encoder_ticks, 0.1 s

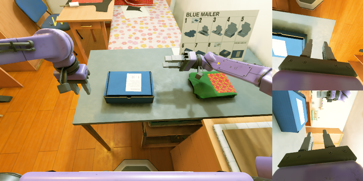R joints 99 47 55 75 48 -83 -15, 576 -144 162, -1 100 0, -21 0 98, 36. L joints 150 51 41 123 -33 -90 79, 409 215 162, 0 0 -100, 0 100 0, 36. Torso joints 705. Base. Head 0 55. Camera 122 0 571, 57 0 -82, 0 -100 0
3177,2587,2674,2903,2593,1104,1875,36,3751,2627,2510,3447,1668,1027,2945,36,705,0,0,2048,2049,2673

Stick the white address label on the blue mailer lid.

done
